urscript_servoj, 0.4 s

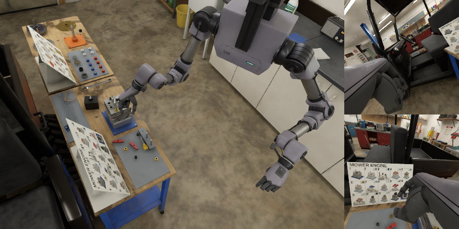R joints 5 11 119 -4 -89 63, 498 -337 315, 28 32 -91, 60 -79 -9, 15, tips 15 25 124, 22 68 126, 5 43 74, -11 40 66, -27 37 60. L joints -24 41 123 23 -36 23, 436 359 270, 32 -14 -94, -94 9 -34, 0, tips 21 -44 80, 20 -47 125, 5 -44 74, -11 -40 66, -27 -37 60. Torso joints 671. Base. Camera 1035 189 1256, -55 -29 -78, -56 83 9
servoj([0.0949, 0.1851, 2.0825, -0.0661, -1.5505, 1.1032]) # right
rq_move(216) # right
set_thumb([0.015, 0.025, 0.124]) # right
set_index([0.022, 0.068, 0.126]) # right
set_middle([0.005, 0.043, 0.074]) # right
set_ring([-0.011, 0.040, 0.066]) # right
set_little([-0.027, 0.037, 0.060]) # right
servoj([-0.4270, 0.7158, 2.1496, 0.4053, -0.6234, 0.4045]) # left
rq_move(255) # left
set_thumb([0.021, -0.044, 0.080]) # left
set_index([0.020, -0.047, 0.125]) # left
set_middle([0.005, -0.044, 0.074]) # left
set_ring([-0.011, -0.040, 0.066]) # left
set_little([-0.027, -0.037, 0.060]) # left
set_torso([0.671])
set_base([0.000, 0.000, 0.0000])

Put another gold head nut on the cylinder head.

servoj([0.0624, 0.1734, 1.9928, -0.0800, -1.4289, 1.1118]) # right
set_index([0.022, 0.068, 0.125]) # right
servoj([-0.4269, 0.7164, 2.1500, 0.4052, -0.6236, 0.4053]) # left
set_thumb([0.021, -0.045, 0.081]) # left
set_index([0.021, -0.047, 0.125]) # left
